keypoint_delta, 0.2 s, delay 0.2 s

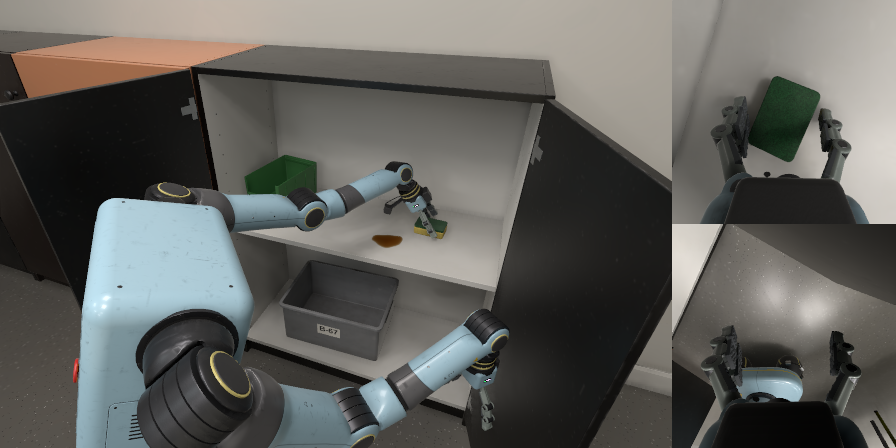R 288 834 572, 0 100 0, 39 0 -92, 104. L 305 702 1120, 55 83 7, -9 14 -99, 86. Camera 1336, -1 53 85, 100 1 0

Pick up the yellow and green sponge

R500500500 L500500499504494539497505462
